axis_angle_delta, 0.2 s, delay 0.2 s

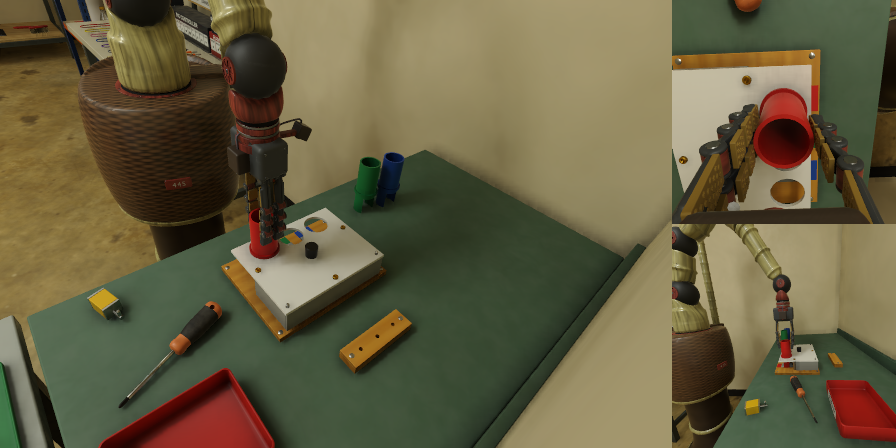R 517 129 131, -1 0 -100, -96 -30 1, 49. Base. Camera 1033 9 581, -68 36 -64, 40 91 9

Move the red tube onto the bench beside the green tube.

position: 0.1 0.0 0.0; gripper: 3.6
base: 0.0 0.0 0.0
